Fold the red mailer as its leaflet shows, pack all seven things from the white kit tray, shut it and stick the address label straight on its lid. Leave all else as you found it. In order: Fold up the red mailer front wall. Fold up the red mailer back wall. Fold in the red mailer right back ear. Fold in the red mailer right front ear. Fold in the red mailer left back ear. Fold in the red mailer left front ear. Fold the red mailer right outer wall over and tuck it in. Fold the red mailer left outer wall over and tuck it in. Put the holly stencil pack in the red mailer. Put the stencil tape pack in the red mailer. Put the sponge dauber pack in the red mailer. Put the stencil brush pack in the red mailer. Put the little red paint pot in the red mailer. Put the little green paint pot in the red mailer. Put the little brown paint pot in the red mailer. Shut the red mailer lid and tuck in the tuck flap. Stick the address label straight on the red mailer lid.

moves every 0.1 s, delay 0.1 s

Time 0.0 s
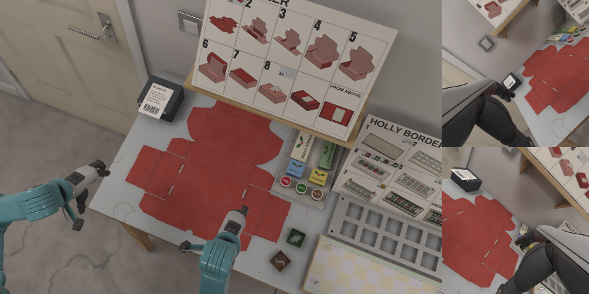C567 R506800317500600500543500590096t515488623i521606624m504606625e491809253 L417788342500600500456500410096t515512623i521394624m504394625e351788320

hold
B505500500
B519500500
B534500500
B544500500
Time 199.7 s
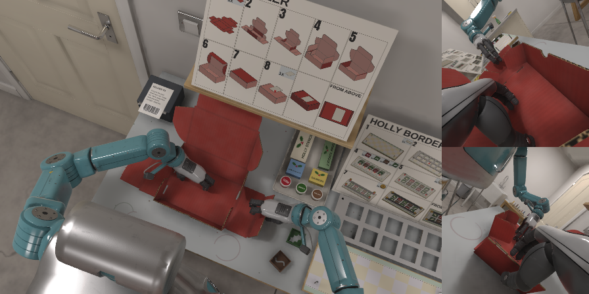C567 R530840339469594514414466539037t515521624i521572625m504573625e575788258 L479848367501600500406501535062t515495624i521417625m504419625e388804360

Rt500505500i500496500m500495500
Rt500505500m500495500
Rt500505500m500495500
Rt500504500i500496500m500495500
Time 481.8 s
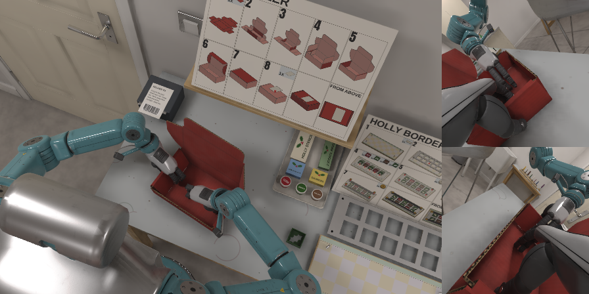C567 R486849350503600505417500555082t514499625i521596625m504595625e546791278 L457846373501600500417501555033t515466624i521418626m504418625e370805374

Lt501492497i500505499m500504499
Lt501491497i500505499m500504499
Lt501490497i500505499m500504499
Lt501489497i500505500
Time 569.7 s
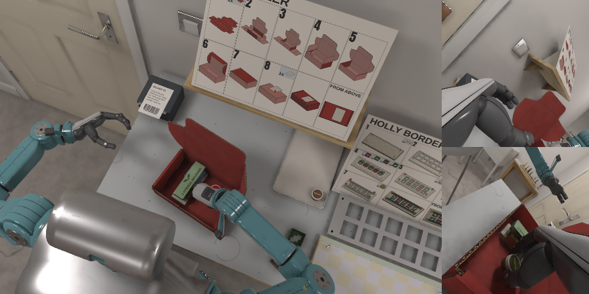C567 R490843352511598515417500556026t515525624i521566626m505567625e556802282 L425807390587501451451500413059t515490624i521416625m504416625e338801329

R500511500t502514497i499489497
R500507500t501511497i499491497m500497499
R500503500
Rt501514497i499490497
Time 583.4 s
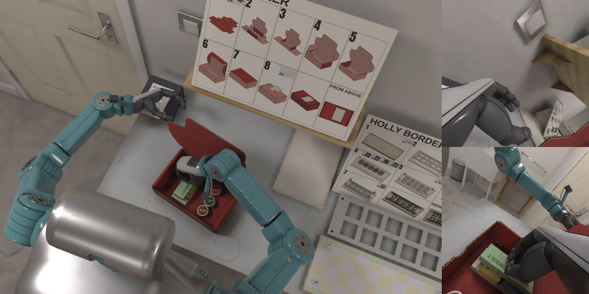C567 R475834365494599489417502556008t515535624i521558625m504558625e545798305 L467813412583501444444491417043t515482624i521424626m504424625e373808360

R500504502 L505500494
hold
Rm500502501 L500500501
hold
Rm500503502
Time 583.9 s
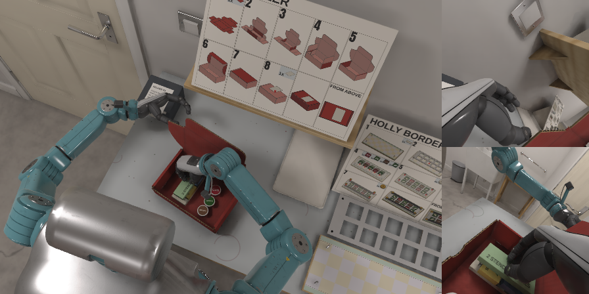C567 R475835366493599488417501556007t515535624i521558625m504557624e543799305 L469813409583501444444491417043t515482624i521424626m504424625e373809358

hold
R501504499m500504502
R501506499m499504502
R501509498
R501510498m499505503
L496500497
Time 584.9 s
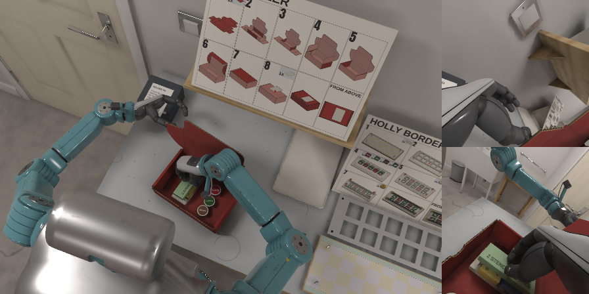C567 R475835366493599489417501556007t515535624i521558625m504556624e543799305 L467813407583501444445491417043t515482624i521424626m504424625e370809356

Rm500508504 L494499487
Rm500508505 L496499485
Rm500509505 L498499484t500503501
L501499483t500504501
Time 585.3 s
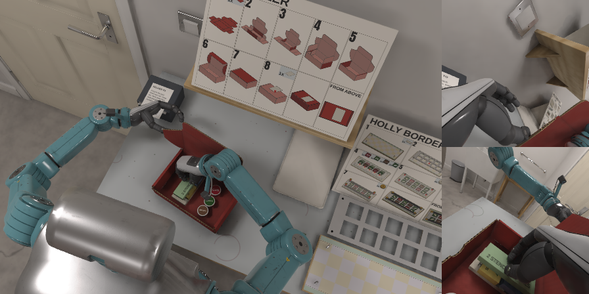C567 R475835366493599489417501556007t515535624i521558625m504556624e544799305 L464813401583501444445491417041t514480624i521424626m504424625e364809353

Rm499510505 L504499484t501505501
L504499489
Rt501501500m499511506 Lt501506500
Rt501501500 Lt502506500
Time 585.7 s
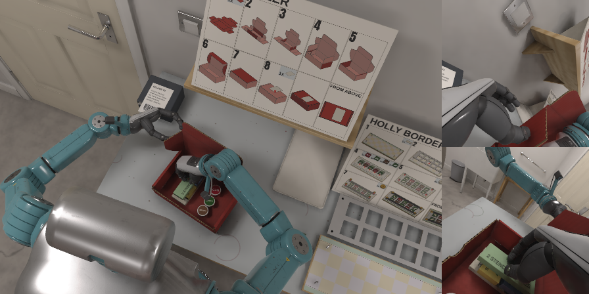C567 R475835366493599489417501556007t515535624i521558625m504556624e544799305 L465812395583501444445491417041t514480624i521424626m504424625e361809350

Rm499512506
Rm499513506 Lt501506500
hold
R502510497500500499500m499514506 L503500497
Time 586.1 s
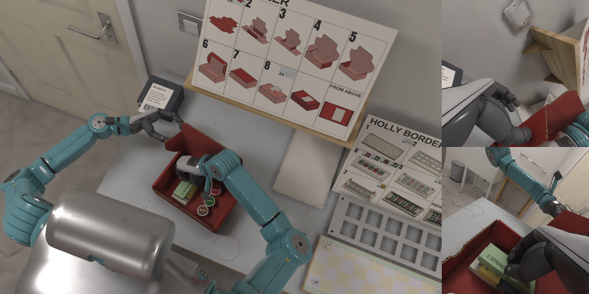C567 R475835366493599489417500556007t515535624i521558625m504556624e544799305 L465812395583501444444491417044t515483624i521424626m504424625e361809350

R501510497502500498500 L507500492t501504501
R501509497504500496500m500515506 L511499488
R501509497506500494500 L513499489
R500509497508501493500m500515506 L515500491t501502500
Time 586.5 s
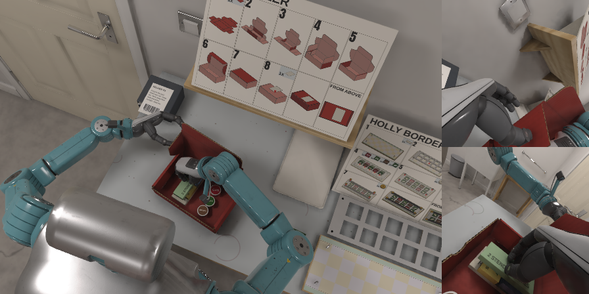C567 R475835366497600495417500556006t515537624i521558625m504557625e544799304 L467812392583501444444491417046t515485625i521424626m504424625e361810350

R500509497509500493500 L515501494t501501500
R500509497508500493500t500498500 L515501496t500499500
R500510498507500493500m499512505 L514501499500500500500
R501510498505500495500 L515502499t499498500
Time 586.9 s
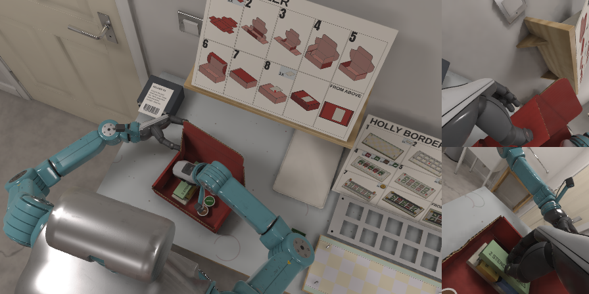C567 R475835365506599509417500556008t516536624i521558625m504561627e545800302 L473812389583501444444491417046t516486625i521424626m504424625e364811350

R502510499502500497500t500498501i500501501m499510504 L516502498t499498500
Ri500502501m499509503 L513501498t499498500
Rt499499501m499508503 Lt499498500
Ri500503501m500507502 Lt499497500
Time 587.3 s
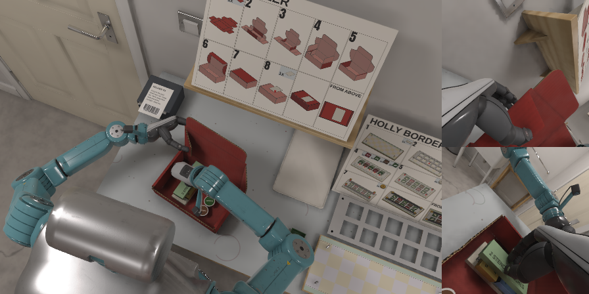C567 R474835365509599513417500556009t516535624i521557625m504562627e545801302 L478812388583500444444491418045t515485625i521424626m504424625e368812352

Rm500506502 L501501501
Rm500505501
Rt499498500i501504502m500504501 Lt500499500i500503500m500503500
Rm500503501 L501501502i500506500m500505500
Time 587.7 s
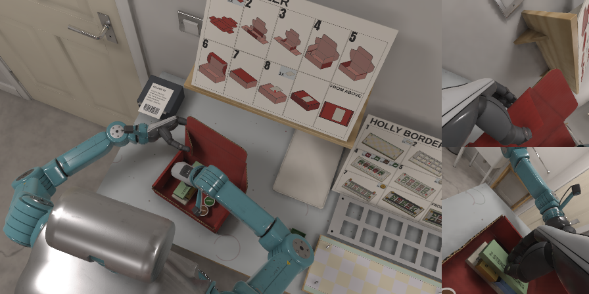C567 R474835365509599513417500556009t515536625i521557625m504563627e545801302 L478812388583500444444491418044t515483625i521424626m504424625e368812352

Rm500501500 L502501503t500500499
Rm500499500 Li500506500m500505500
Ri501506502 Li500506500m500505500
Ri501507502m500498499 Li500506500m500505500
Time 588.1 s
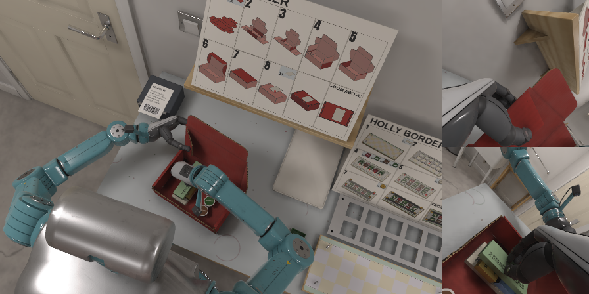C567 R474835365508599513417500556010t515534624i521555625m504563627e545801302 L479812389583500444444491418038t516484624i521431626m504430625e368812352

Ri500508502m500497499 Li500506500m500505500
Rt499500500m500496498 Li500506500m500505500
Ri500509502 Li500506500m500505500
Li500506500m500505500
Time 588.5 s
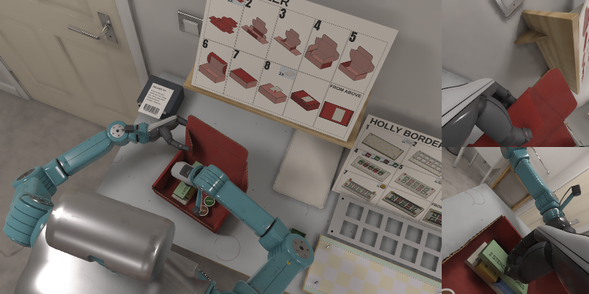C567 R474835365508599513417500556008t515535624i521556625m504560626e545801302 L479812389583500444444491418031t516484624i521438626m504436625e368812352

L501501502i500506500m500505500
Ri501509503 Li500506500m500505500
L501501502i500501499m500505500
Rt500500501i501510503 Lm500505500
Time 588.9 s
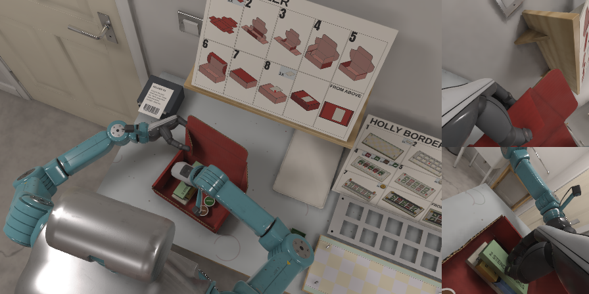C567 R474835365508599513417500556007t515535624i521556625m504559625e545801302 L479812389583501444444491418027t516485624i521444626m504443625e368812352

Lm500505500
Rt501500500i501511503 Lt500496501i500501500m500501500
Lt501480497i499511496m501505497
Ri501511503 L500501499t502466492i499519492m501509495
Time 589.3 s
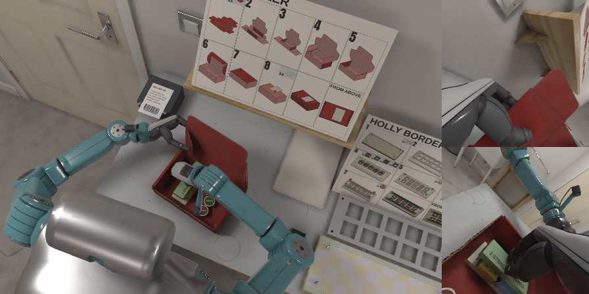C567 R474835365508599513417500556007t515536625i521557625m504559625e545801302 L479812389583501444444491418025t516485625i521444625m504445626e369812352

Rt501499500 L499501499t503460486i498523488m501513492
Ri501512503 Lt502473490
Lt502474490i496521490m500513494
Lt503474489i496522489m500514494
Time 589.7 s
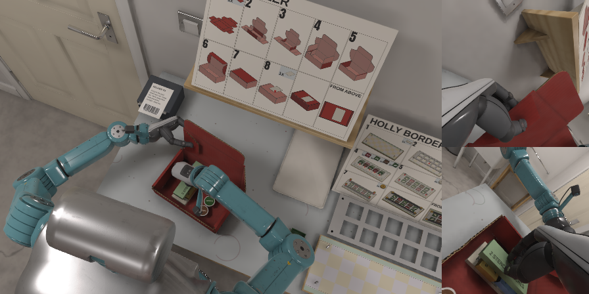C567 R474835365508599513417499556008t515535625i521557625m504559625e545801302 L479813388583501444444491418002t516468622i522451623m505450623e368812352

Lt503472489i497523489m500515494
Rt500501500i501512503 Lt504469487i497523488m500515493
hold
Ri501513503
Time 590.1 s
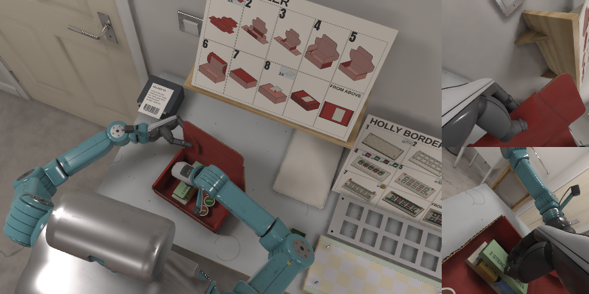C567 R474835365508599513417499556008t515535625i521557625m504559625e545801302 L479812389583500444444491417001t515470623i521454624m504453625e368812352

hold
Rt499500500
hold
Rt499497500i501516502m500502500 L501501501
Rt500492500i501523501m500507500 L502501503
R502508499t500486500i501531500m500513500 L503501505t505467485
R502495498499502501500t501478500i501536499m500515500 L503501504e502498505
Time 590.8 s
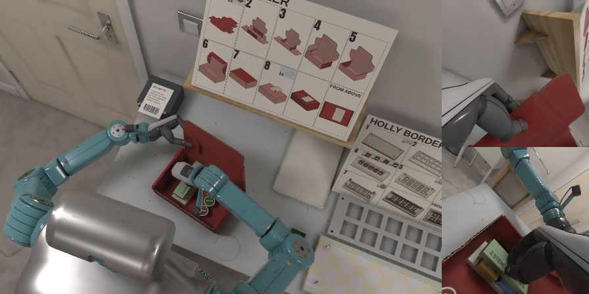C567 R475835365509599513417500556014t515534624i521562624m504563625e545801302 L479812389583501444444491418001t515471623i521455624m504454625e369812352

R503481496498505505500t501484500i500532498
R505474490498507509500t500493500i500505499
R507477482497509513500t499500500i499487501 L500500500
R510485477496510514500t500502500i500482502
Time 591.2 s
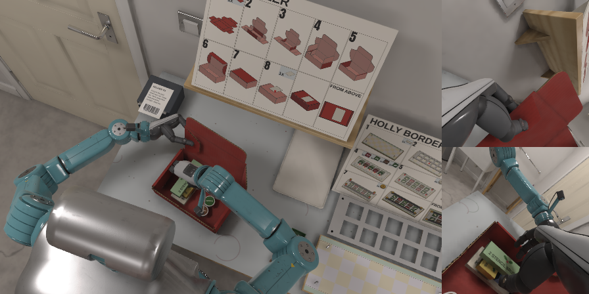C567 R476828362500600510422494562054t515516624i522592624m504576625e547800300 L480813390583500444444491418001t516471623i521454624m504454625e369812353

R512490477496510515500
R513493479497510515500
R514495482497510515500i500498500
R515497483496509515500
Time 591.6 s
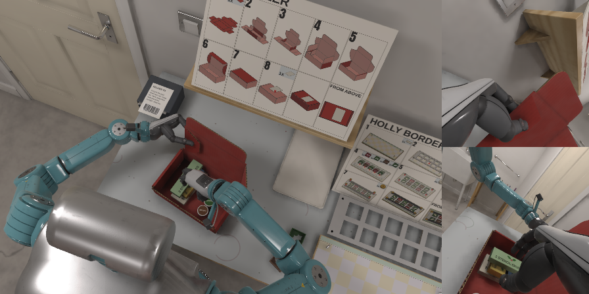C567 R480823353479598507435481573044t515517624i521577625m504576625e554802286 L480813390583500444444491418001t516471623i521454624m504454625e369812353

R517498483496509515500e516495461
R518498483497510515500
R519498482497510515500
R519499483496510515500
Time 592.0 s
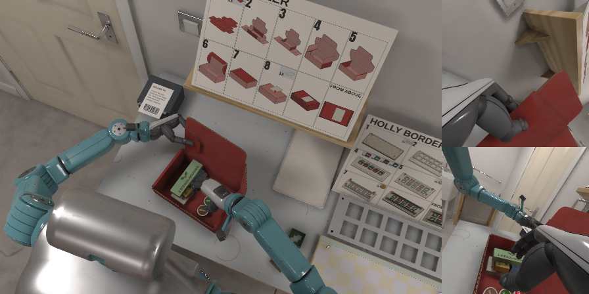C567 R486822345459591506451472583044t515518624i521577625m504576625e561801269 L480813390583500444444491418001t516471623i521454624m504454625e369812353

R519500483496510515500
R519500485496510515500 Lt503467485i497520488m501512492
R519500486497509515500
R519500487497509515500
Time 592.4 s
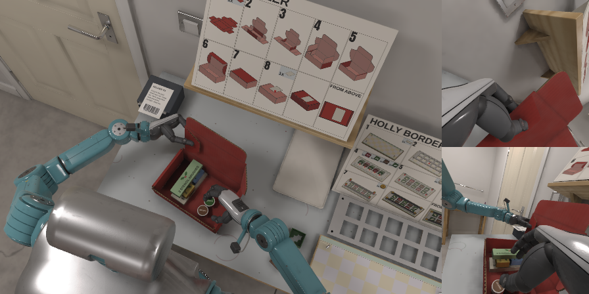C567 R494821339441581509470469590044t515518624i521577625m504576625e566795252 L480813390583500444444491418001t516470623i521454624m504454625e369812353

R519500488496510515500
R518499490496510515500
R517499491496510515500
R517499492497510515500
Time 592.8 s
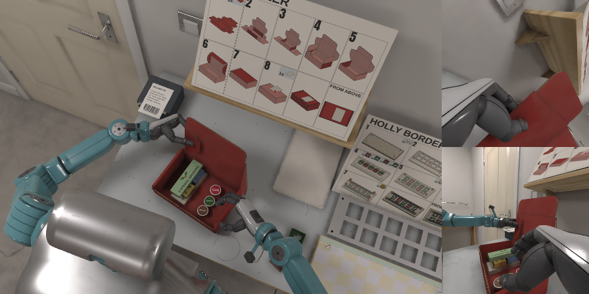C567 R501820334427567514490469595044t515518624i521577625m504576625e568786241 L480813390583500444444491418001t516470623i521454624m504454625e369812353

R518499493497510515500
R517499494496510515500
R516498495496510515500
R516498496497510515500
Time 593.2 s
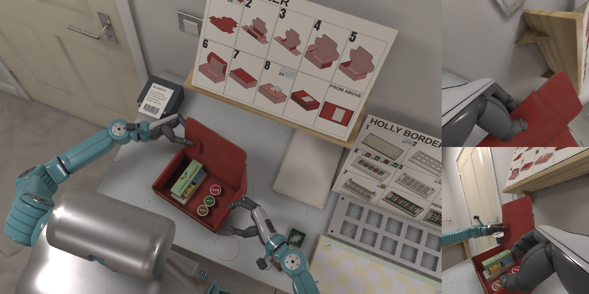C567 R508818332417551523511474596044t515518624i521577625m504576625e565785231 L480813390583500444444491418001t516470623i521454624m504454625e369812353

R515498496497509515500
R514498497497509515500
R513498499497510515500
R512498501496510515500
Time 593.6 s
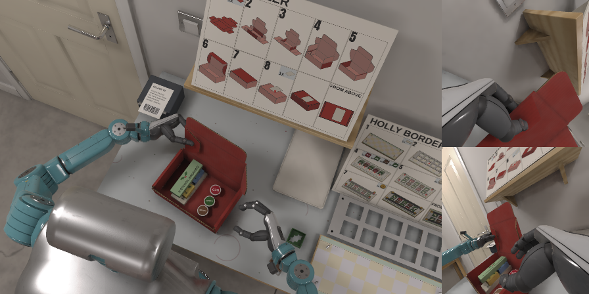C567 R514817331412533533529483594044t515518624i521577625m504576625e558790223 L480813390583500444444491418001t516470623i521454624m504454625e369812353

R512497505496510515500e484512493
R513496510497510515500
R515495516497510515500
R516496522497510515500e495515510
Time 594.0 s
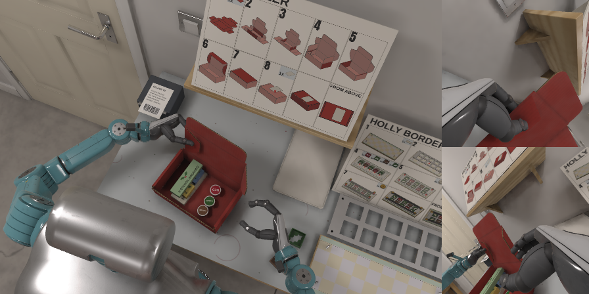C567 R520814334412515545545496589044t515518624i521577625m504576625e551794220 L480813390583500444444491417001t516470623i521454624m504454625e369811353

R517497527497510514500e496518515
R518498533497507511500
R517499538498505507500
R508501538499503503500
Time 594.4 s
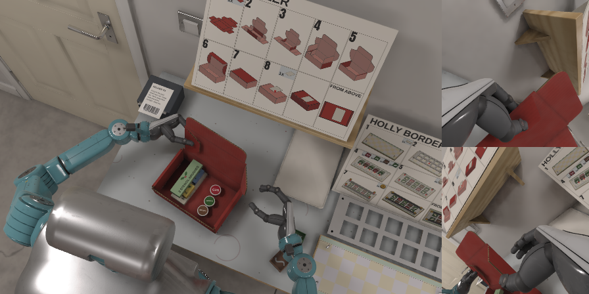C567 R527813347416502555554509583044t515518624i521577625m504576625e551801227 L480813390583500444444491417001t516470623i521454624m504454625e369812353

R496501533
R494500520
R498500508
Li497520489
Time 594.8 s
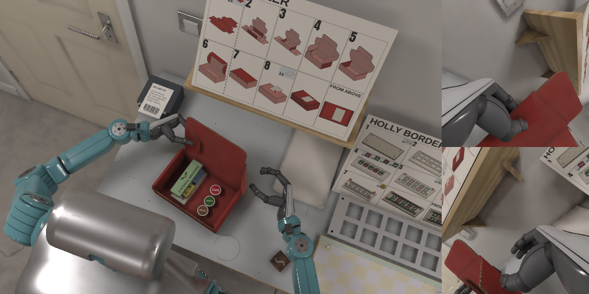C567 R527813358417500556556510582044t515518624i521577625m504576625e555804240 L480813390583500444444491418001t516470623i521454624m504454625e369812353

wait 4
L500500499
hold
hold
hold
R494500498 L500502500
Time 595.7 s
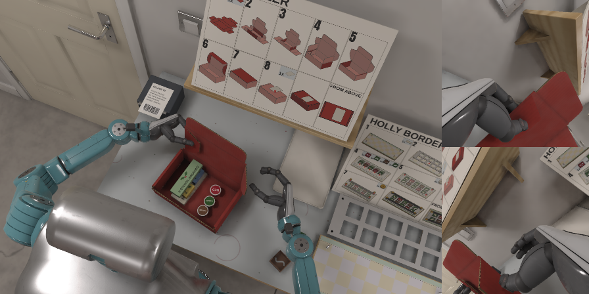C567 R527813358417501556556510582044t515518624i521577625m504576625e555803240 L480813390583500444444491417001t516470623i521454624m504454625e369812353

R489500497 L500503500
R486499497
R485499499
R484499501
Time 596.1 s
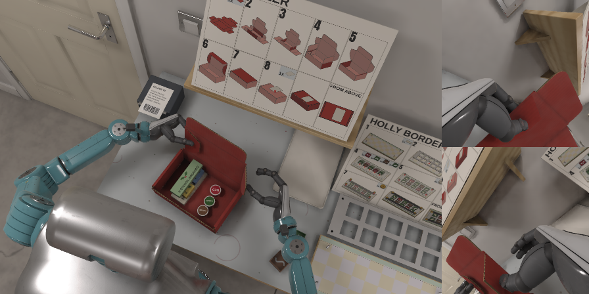C567 R524813357417501556556510582043t515518624i521577625m504576625e555803239 L480813390583500444444491417001t516470623i521454624m504454625e369812353

R485500504t500499500
R486500506
R487500508t499498500
R489500510
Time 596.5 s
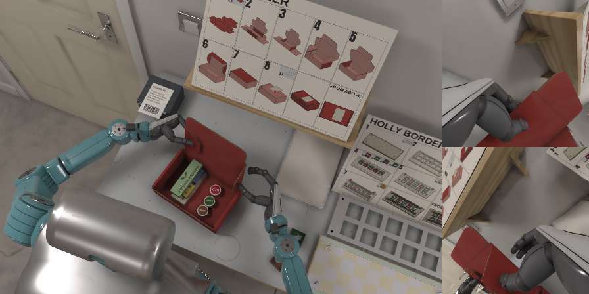C567 R517813359417501556556510582043t516518624i521577625m504576625e556803241 L480813390583500444444491417001t516470623i521454624m504454625e369812353

R490500512
R492501512
R494501512
R494501514t500499501 L500503499
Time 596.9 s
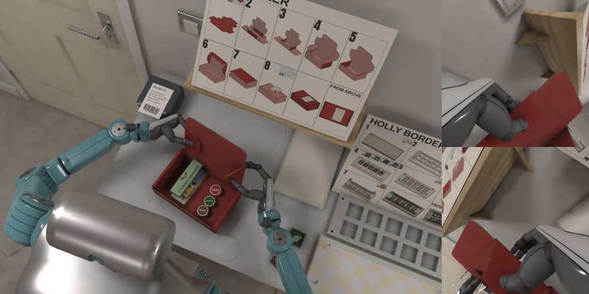C567 R513813363417501556556510582044t515517624i521577625m504576625e557804247 L480813390583500444444491417001t516470623i521454624m504454625e369812353

R493501515
R495501510
Rt501502500
hold
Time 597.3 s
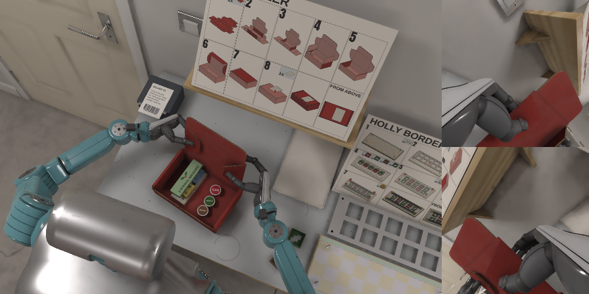C567 R511813368417500556556510582047t515515625i521577625m504576625e558804253 L480813390583500444444491417001t516470623i521454624m504454625e369812353

Rt501503500
Lt502467485i497520489
R501497501t500501499i500495500m500495500
R502492502
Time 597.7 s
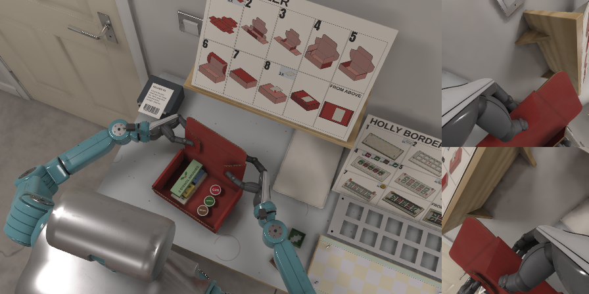C567 R511813368417501556556510582046t515516625i521576625m504576625e558804253 L480813390583500444444491417001t516470623i521454624m504454625e369812353

R502488502m500495500
R502486502t501501500i500496500m500495500
R502489502i500496500m500495500
Ri500496500m500495500
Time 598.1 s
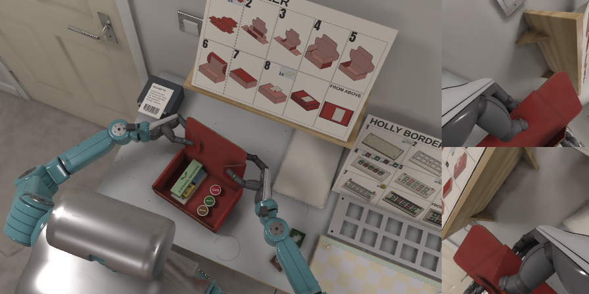C567 R512808369417501556556510582041t514514624i521570625m504569625e562800255 L480813390583500444444491417001t516470623i521454624m504454625e369812353

R500499501i500496500m500495500
Ri500496500m500495500
Ri500496500m500495500
Rt501502500i500496500m500495500
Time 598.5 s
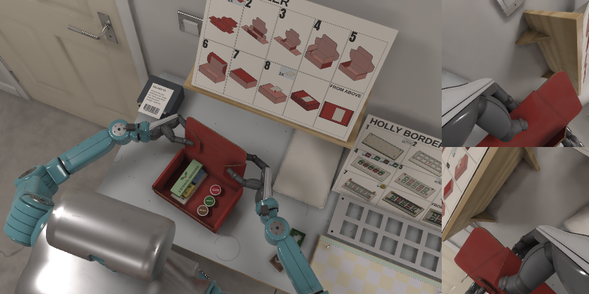C567 R512807369417501556556510582036t514513624i521565625m504563625e563798255 L480813390583500444444491417001t516470623i521454624m504454625e369812353

Ri500496500m500495500
Ri500496500m500495500
Ri500495500m500495500
Ri500495500m500494500
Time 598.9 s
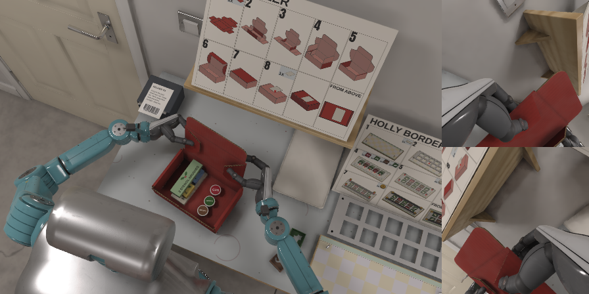C567 R512807369417501556556510582030t514514624i521560625m504557626e563798255 L480813390583500444444491417001t516470623i521454624m504454625e369812353

Ri500495500m500494500
Ri500495500
Ri500495500
Rt501505500i500497500
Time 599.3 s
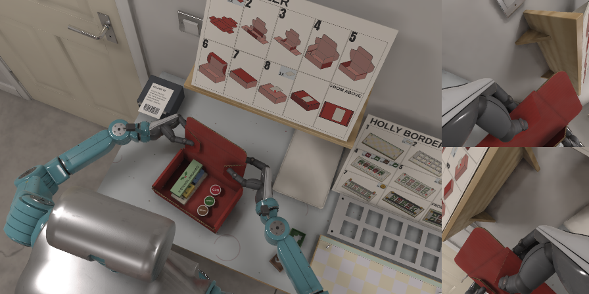C567 R512807369417501556556510582024t514514624i521554626m504551626e563799255 L480813390583500444444491417001t516470623i521454624m504454625e369812353

Rt501512499i499497498m500498498
hold
Rt501512499i500497499m500496499
R501500500i500497500m501495499 Lt501467485i497519489m501513491
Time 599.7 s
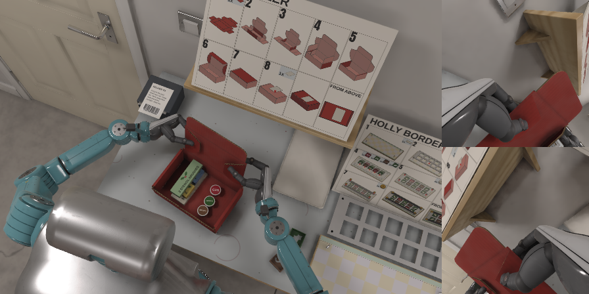C567 R512807369417501556556510582015t515520624i521551624m504550624e563799255 L480813390583500444444491417001t516470623i521454624m504454625e369812353

Rt501508499i500496499m501494499
Rt501509499i499494499m501493498
Rt501510498i499494498m500493497
Rt501511498i499493498
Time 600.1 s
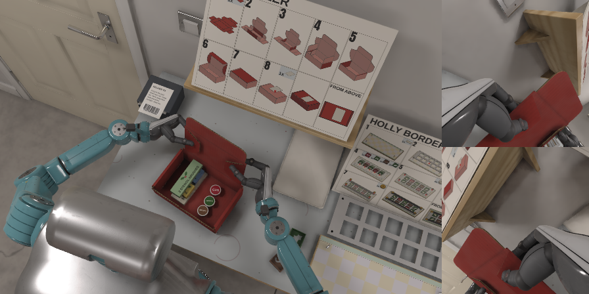C567 R512807369417501556556510582006t515526624i520547624m505547625e563798255 L480813390583500444444491417001t516470623i521454624m505454624e369812353

Rt500511498i500493497m500494497
Rt500512498i500492497m501494497
Rt501513497i499492496m502494496
Rt501514496i499491496m502493496
